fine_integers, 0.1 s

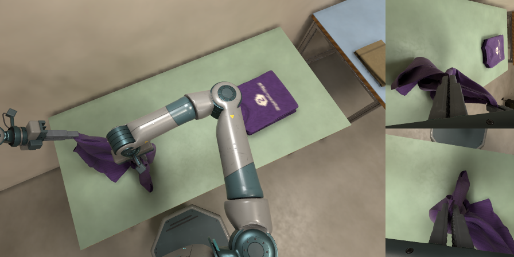R 480 -30 341, 1 1 -100, 1 100 1, 8. L 671 178 380, 0 -64 -76, 0 -76 64, 3. Base. Camera 214 -159 1234, 31 -11 -94, -41 -91 -3
48044,-2988,34120,87,31350,128,803,67128,17844,37957,24414,3,-19,255,0,0,0

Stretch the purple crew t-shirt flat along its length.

48576,-7900,39341,-3610,31242,67,755,66598,20293,40742,24431,-11,-60,13,3,-11,-1
